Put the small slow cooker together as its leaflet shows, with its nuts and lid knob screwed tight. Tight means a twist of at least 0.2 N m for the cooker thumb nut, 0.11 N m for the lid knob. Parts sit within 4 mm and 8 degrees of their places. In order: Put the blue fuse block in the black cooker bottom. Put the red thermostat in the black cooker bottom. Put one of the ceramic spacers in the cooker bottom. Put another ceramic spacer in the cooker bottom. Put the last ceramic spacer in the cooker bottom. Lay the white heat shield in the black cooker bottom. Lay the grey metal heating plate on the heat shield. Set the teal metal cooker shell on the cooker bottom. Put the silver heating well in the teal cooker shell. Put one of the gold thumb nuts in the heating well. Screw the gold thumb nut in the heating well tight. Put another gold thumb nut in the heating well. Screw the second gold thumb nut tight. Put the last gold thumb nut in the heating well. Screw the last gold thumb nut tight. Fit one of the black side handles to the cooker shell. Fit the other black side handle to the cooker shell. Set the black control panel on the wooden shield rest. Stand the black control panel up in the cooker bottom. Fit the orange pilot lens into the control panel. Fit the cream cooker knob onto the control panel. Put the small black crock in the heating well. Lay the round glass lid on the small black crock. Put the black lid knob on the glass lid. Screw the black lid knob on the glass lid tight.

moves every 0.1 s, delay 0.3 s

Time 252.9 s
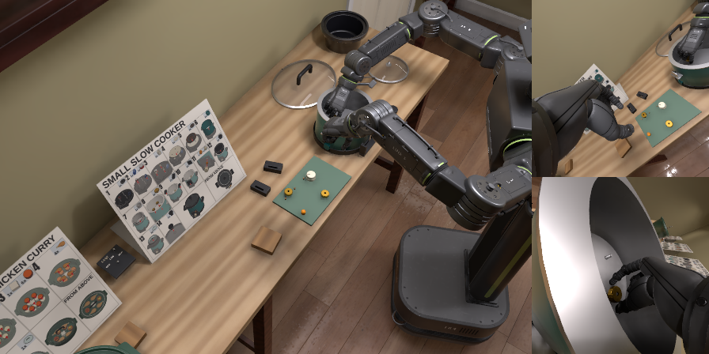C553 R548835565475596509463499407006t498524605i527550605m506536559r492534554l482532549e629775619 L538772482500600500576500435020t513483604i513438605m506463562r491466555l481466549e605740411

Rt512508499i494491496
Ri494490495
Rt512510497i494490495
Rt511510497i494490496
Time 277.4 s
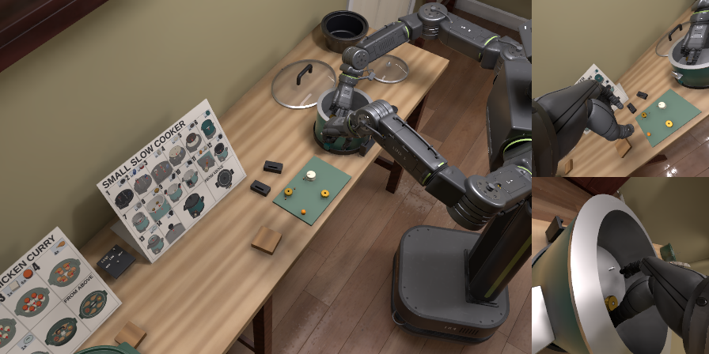C553 R552831563473596502489499401078t513495605i520586605m505585605r492534555l482532550e629777618 L538772482500600500576500435020t513483604i513438605m506463562r491466555l481466549e605740411

Rt500512500i500489500m500488500
Rt500507500i500488500m500489500
Rt500505500i500495500m500495500
Rt500503500i500495500m500496500
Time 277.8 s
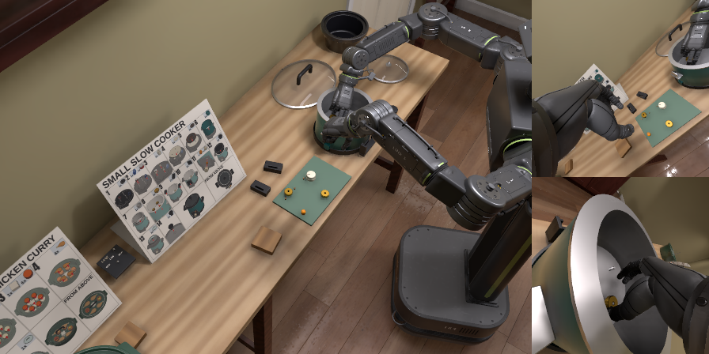C553 R552831563473596502489499401047t513510604i520571605m505570605r492534555l482532550e629777618 L538772482500600500576500435020t513483604i513438605m506463562r491466555l481466549e605740411

Rt500504500i500499500m500499500
Rt500501500i500498500m500498500
Rt500502500i500499500
Rt500499500
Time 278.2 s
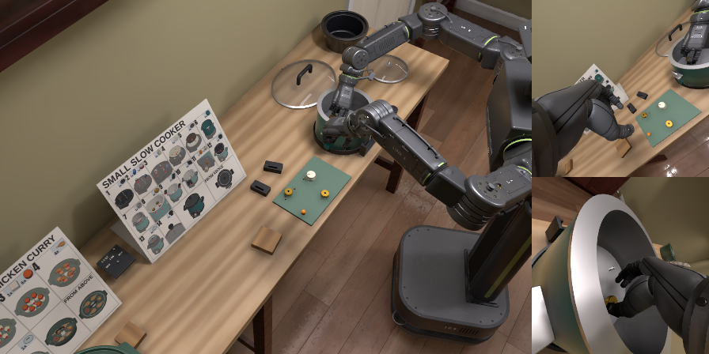C553 R552831563473596502489499401034t513516605i520563605m505563605r492534555l482532550e629777618 L538772482500600500576500435020t513483604i513438605m506463562r491466555l481466549e605740411

Rt500499500
Rt500499500
hold
Rt500501500
hold
R501499500500499500500
R499500501500496500500
R497500503500491500500
R495501505500485500500
R493501507500482500500
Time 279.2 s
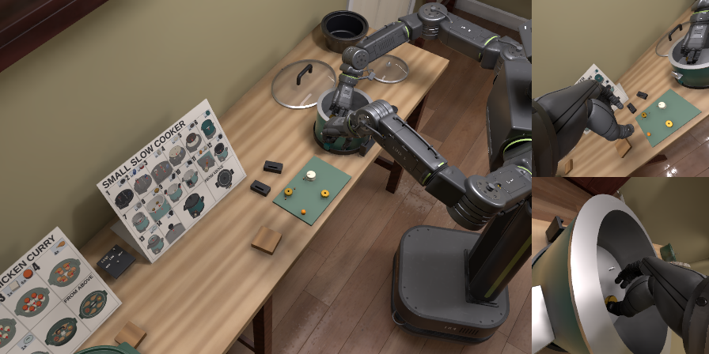C553 R551831563473596502490499401033t513517605i520562605m505562605r492534555l482532550e629777618 L538772482500600500576500435020t513483604i513438605m506463562r491466555l481466549e605740411

R494504506500482500500
R495506505500486501500
R498509503500491501500e491503491
R500510501e494503494
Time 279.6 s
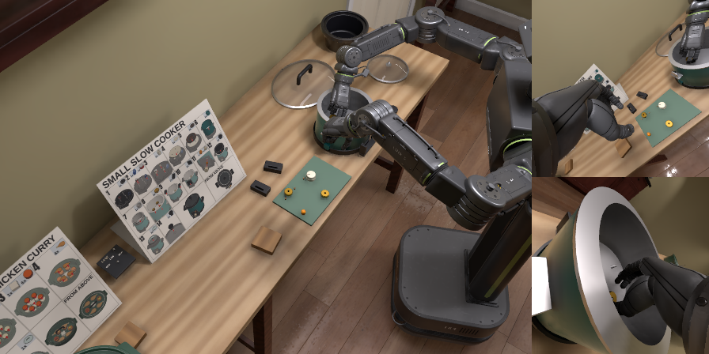C553 R549832565473596497507499400033t513517605i520562605m505562605r492534555l482532550e625779615 L538772482500600500576500435020t513483604i513438605m506463562r491466555l481466549e605740411

R501507500
hold
R501502500
hold
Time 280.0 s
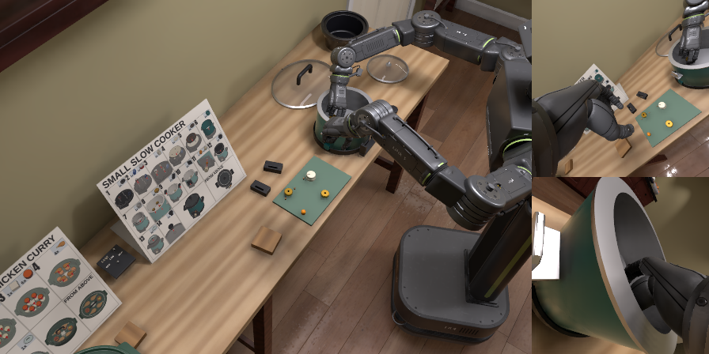C553 R548835566473596495515499401033t513517605i520562605m505562605r492534555l482532550e624781613 L538772482500600500576500435020t513483604i513438605m506463562r491466555l481466549e605740411

hold
hold
Rt500503500i500497500m500497500
Rt500508500i500492500m500492500
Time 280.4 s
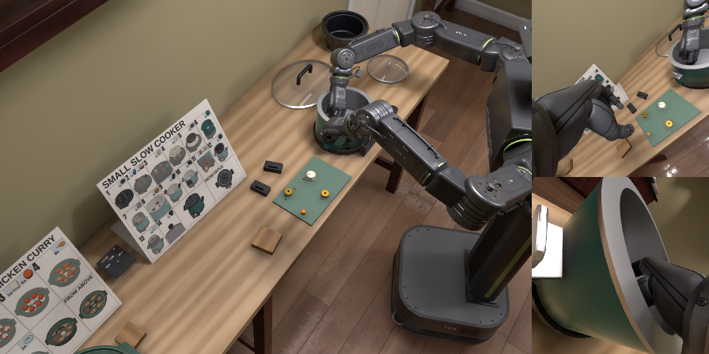C553 R548836566473596495515499401032t513517605i520562605m505562605r492534555l482532550e624781613 L538772482500600500576500435020t513483604i513438605m506463562r491466555l481466549e605740411

Rm500493500
Rt501509498i500497499m500497499r500500499
Rt502520494i499494498m500495497r500500498l500501498
Rt503531486i498488495m500489494r500500497l501500498
Rt503531486i498487495m499488494l501500498
Rt503533485i498484494m499485493r500500498l501500498
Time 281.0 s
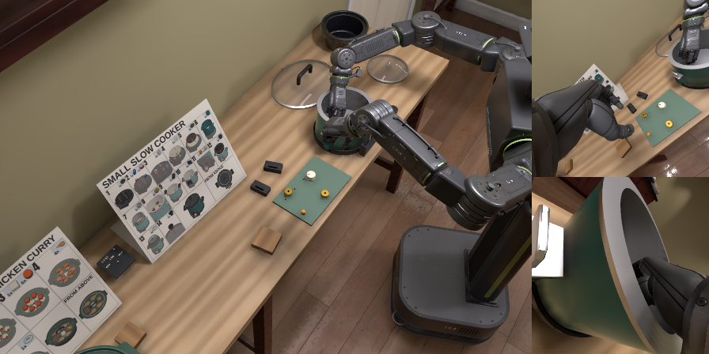C553 R548836566473596495514499401022t513521605i520556605m505556605r492534555l482532550e624781613 L538772482500600500576500435020t513483604i513438605m506463562r491466555l481466549e605740411

Rt504532486m499485494r500500498
Rr500500498l500500498
Rt504532485i498485495r500500498l500500498
hold
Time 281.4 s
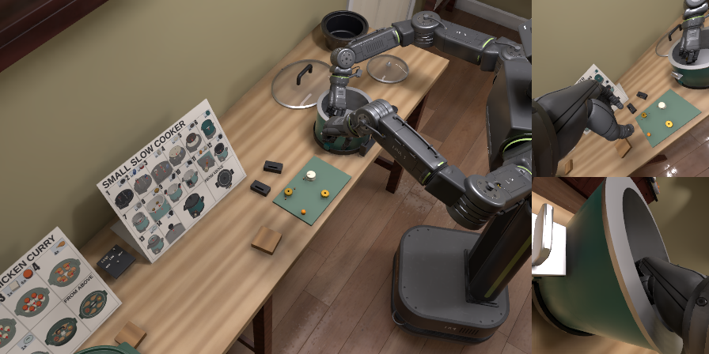C553 R548836566473596495514499401019t513523604i519555604m504554604r492533551l483533546e624781613 L538772482500600500576500435020t513483604i513438605m506463562r491466555l481466549e605740411

Rr500500498l500501498
hold
R501498498500504500500
R501498498500508500500r500501499l500501499
R501498498500511500500
R501498498500512500500
R501498498500513500500
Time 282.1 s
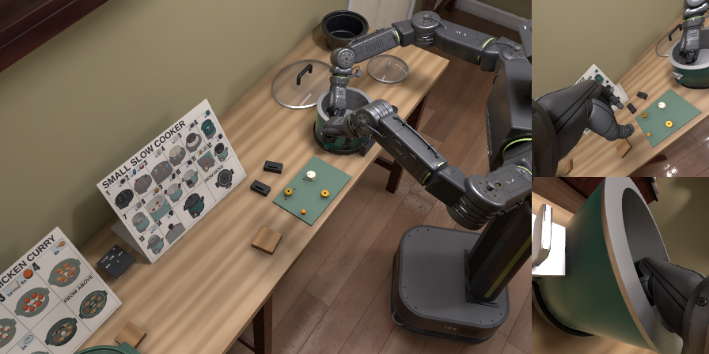C553 R548836566473596496513499401018t513523604i519555604m504554604r492533549l482534544e624781614 L538772482500600500576500435020t513483604i513438605m506463562r491466555l481466549e605740411

R501498498500513500500i498484494m501487494r499501499l500501500
R502498498500513500500
R502498498500513501500t505529487i499486495m500489495
R502498498500513501500t506531486i498485495r500501499
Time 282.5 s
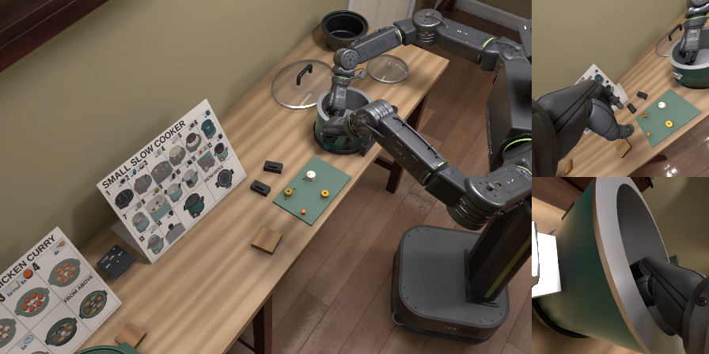C553 R548836566473596500500500400018t511524604i519555605m504553604r492534548l482535543e626780615 L538772482500600500576500435020t513483604i513438605m506463562r491466555l481466549e605740411

R502498498500513501500t507533485m499488494
R501498498500514500500
R501498498500514500500
R501498498500514500500e500490501
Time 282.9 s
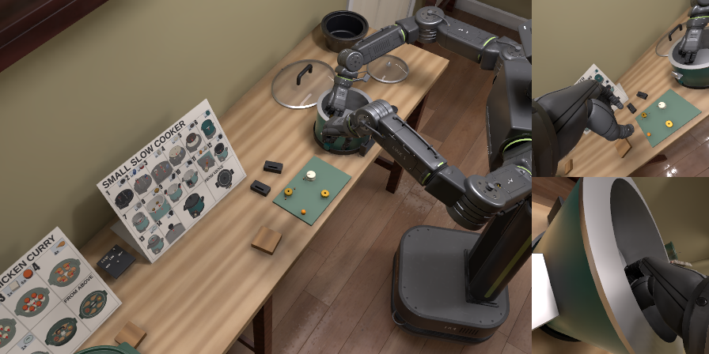C553 R548836566473596504486500401017t509524604i520554604m504553604r491536547l482536543e628778617 L538772482500600500576500435020t513483604i513438605m506463562r491466555l481466549e605740411

R501498498500513500500
R501498498500513501500t512533485
R501498499500513501500
R501498499500511501500
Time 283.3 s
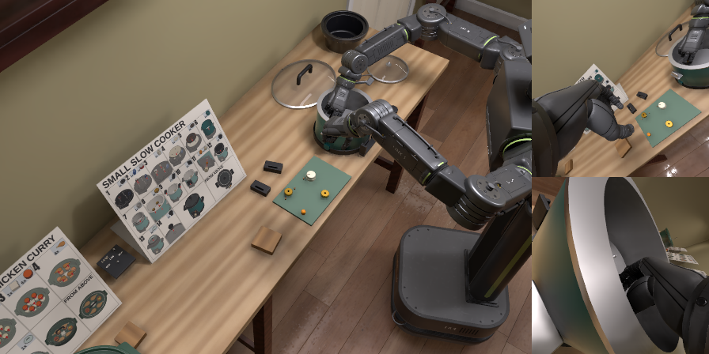C553 R548836566474596507471500404017t507524604i519553604m504553604r492536547l482536543e629776618 L538772482500600500576500435020t513483604i513438605m506463562r491466555l481466549e605739411

R501498499500508500500
R501498499500506500500t514532485m501489495
R501498499500505500500
R502498499501505500500
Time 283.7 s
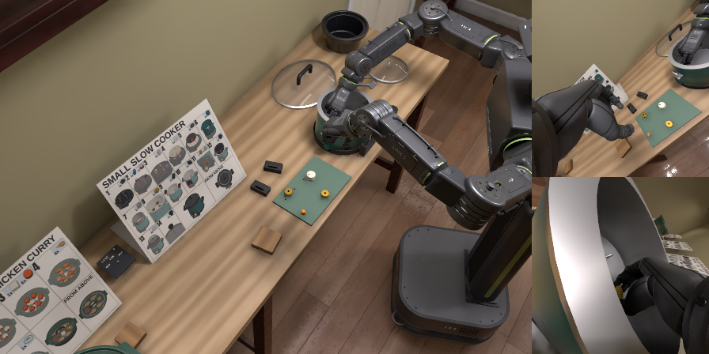C553 R548836566475596510459499409016t506524604i519553604m504553604r492536547l482536543e629774619 L538772482500600500576500435020t513483604i513438605m506463562r491466555l481466549e605739411

R502498499501505500500t515532485
R502498499501505500500
R502498499500505500500
R502498499500505500500t516532485
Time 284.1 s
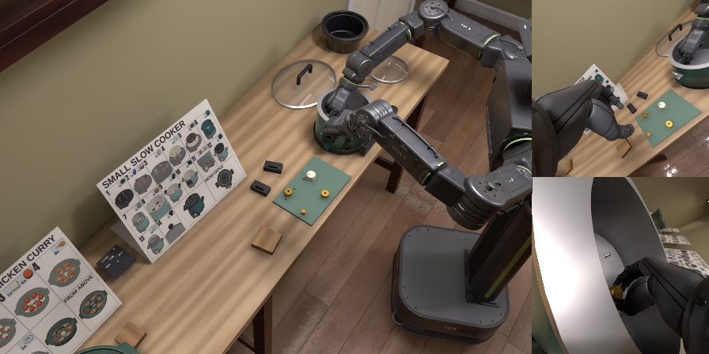C553 R548836566476596511455499411016t507524604i520553604m506553604r492536547l482536543e629773619 L538772482501600500576500435020t513483604i513438605m506463562r491466555l481466549e605739411

R502498499500505500500
R502498498501505500500t517532485
R503498498501506500500
R503498498501508500500e497492497
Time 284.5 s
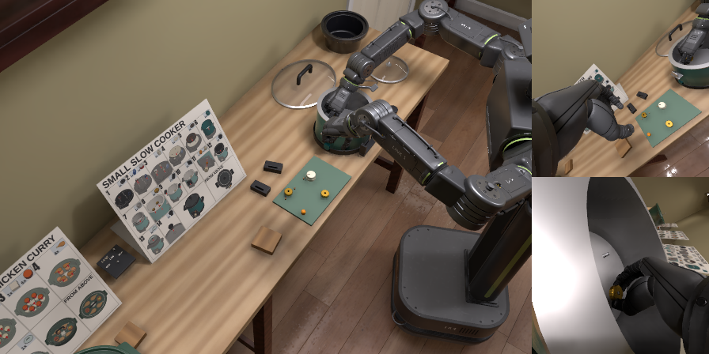C553 R548836566476596512450499413017t508524604i520553604m506553604r492536547l482536543e629772619 L538772482500600500576500435020t513483604i513438605m506463562r491466555l481466549e605739411

R503498498500510500500
R503498498500512500500
R503498498500513500500
R502498498500514500500
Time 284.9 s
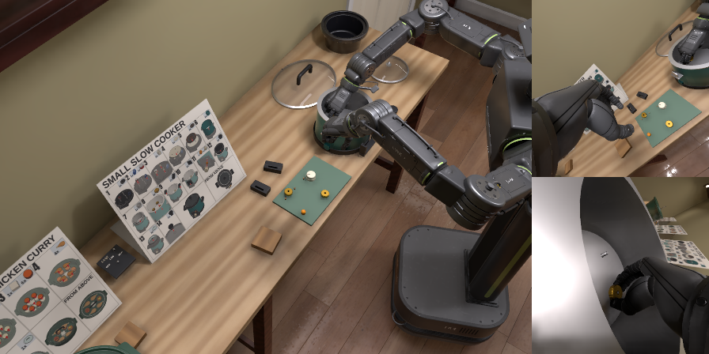C553 R548836566477596515445499417017t510523604i520554604m506553604r492536547l482536543e629770619 L538772482501600500576500435020t513483604i513438605m506463562r491466555l481466549e605740411

R502498498500514500500
R502498498500512500500t515532484
R502498498501509500500
R502498498501506500500
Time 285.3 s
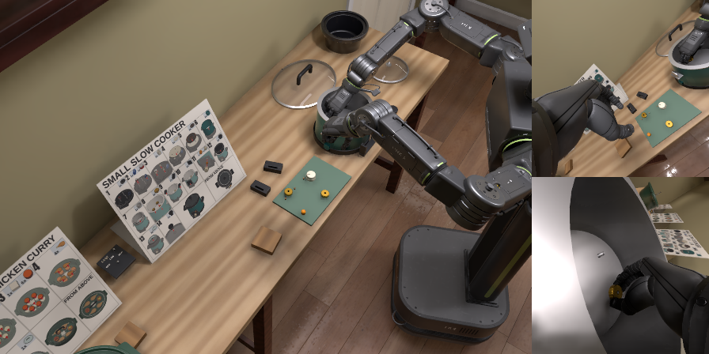C553 R548836566479596517434499425017t510523604i520554605m506553604r492536547l482536543e629769618 L538772482501600500576500435020t513483604i513438605m506463562r491466555l481466549e605740411

R503498498501505500500
R503498498500505500500t516533483i498485494
R503498498500505500500
R502498497500506500500
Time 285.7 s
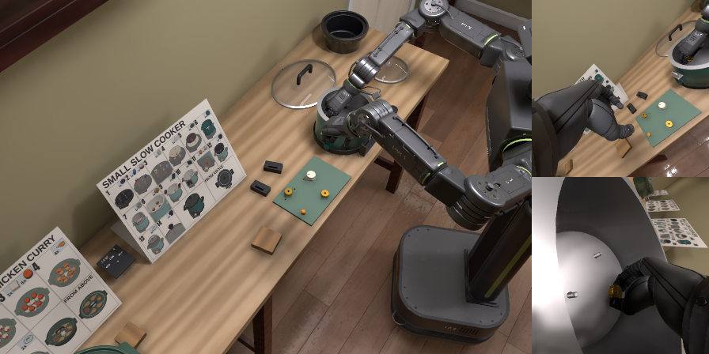C553 R548836566481596519428500431017t511523604i520554605m506553604r492536547l482536543e628769618 L538772483500600500576500435020t513483604i513438605m506463562r491466555l481466549e605740411

R502498497500505500500
R502498497500505500500
R503498497500505500500
R503498497500505500500
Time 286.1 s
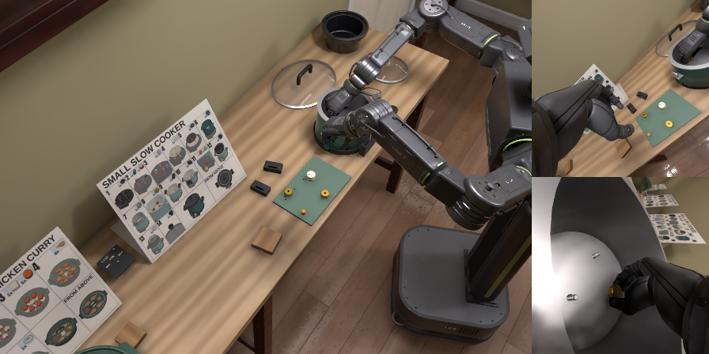C553 R548836566482596520424500434017t511524604i520554604m506553604r492536547l482536543e628769618 L538772483501600500576500435020t513483604i513438605m506463562r491466555l481466549e605740411

R502498497500505500500
R502498497500504500500
hold
hold
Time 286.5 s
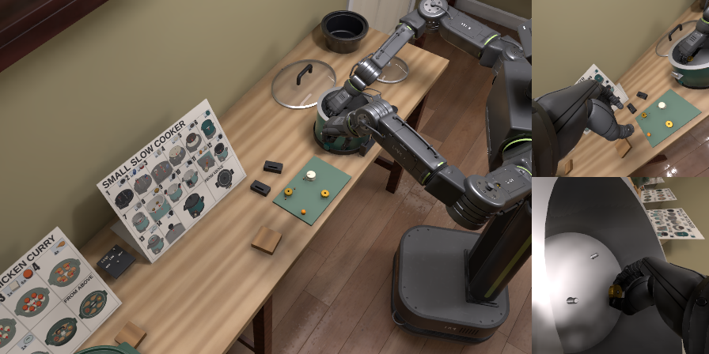C553 R548836566483596521421499438017t511524604i521554604m506553604r492536547l482536543e628770618 L538772483501600500576500435020t513483604i513438605m506463562r491466555l481466549e605740411

hold
hold
R503498497501497500500
R503498496501492500500
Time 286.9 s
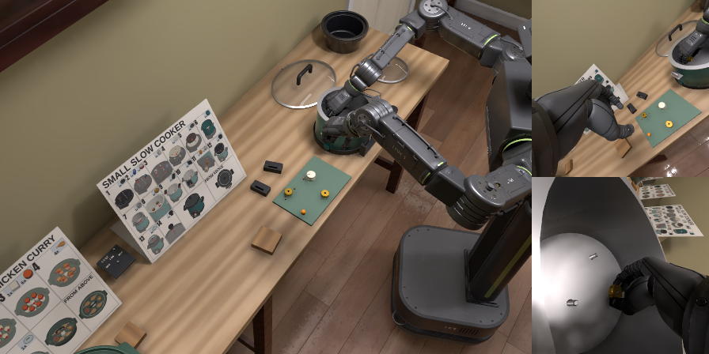C553 R548836566483596521420499440017t511524604i521554604m506553604r492536547l482536543e628770618 L538772483500600500576500435020t513483604i513438605m506463562r491466555l481466549e605740411

R504498496501486500500
R504498495500483500500i497484494e499495499
R504498495500483500500e499496499
R503498495500486500500e498495498
R503498495500491500500
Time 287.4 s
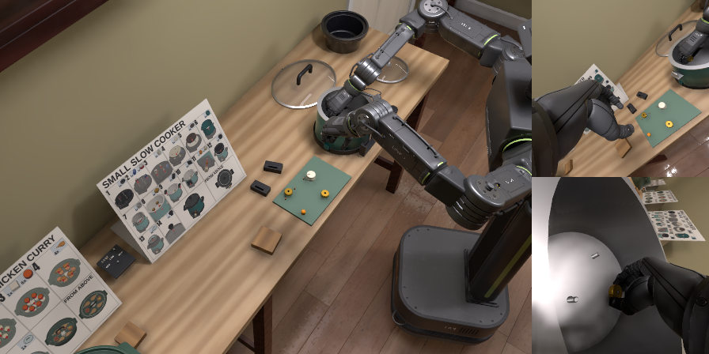C553 R548836566481596520427500432018t513524604i520554604m506553604r492536547l482536543e628769618 L538772483501600500576500435020t513483604i513438605m506463562r491466555l481466549e605740411

Ri497482493m499489495
hold
hold
Rt509533483
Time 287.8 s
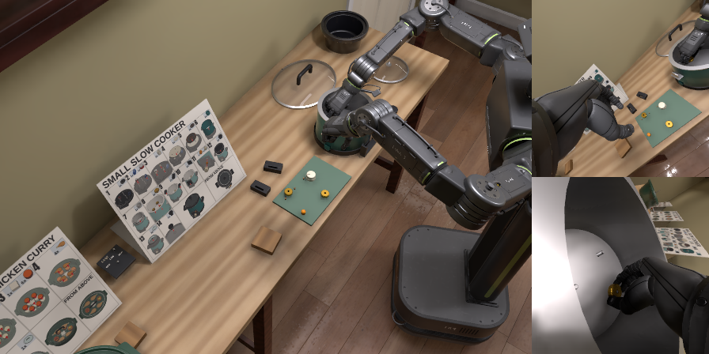C553 R548836566478596517437500422017t516524604i520555605m506552604r492536547l482536543e628768618 L538772483500600500576500435020t513483604i513438605m506463562r491466555l481466549e605739411

hold
R502499498
hold
Rt508533484m499490496
hold
Rt507529487i498485494m500492496
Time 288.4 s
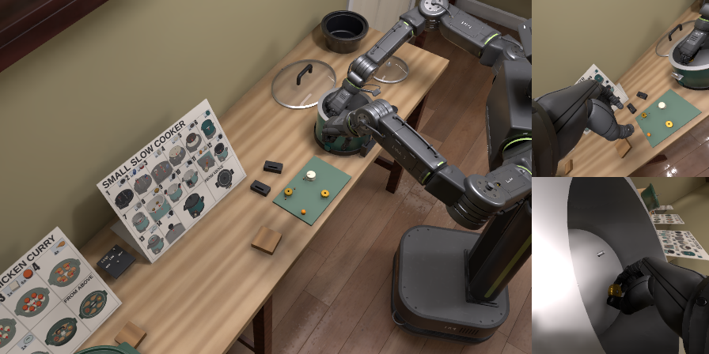C553 R548836566478596517438500422017t516524604i519555605m505552604r492536547l482536543e628768618 L538772483500600500576500435020t513483604i513438605m506463562r491466555l481466549e605739411

Rt503513496i499493498m501497498
Rt501500500i501500500m501501500
Rt501499500i500501500m500501500
Rt501499500i500502500m500502500
Rt502499500i500502500m500502500
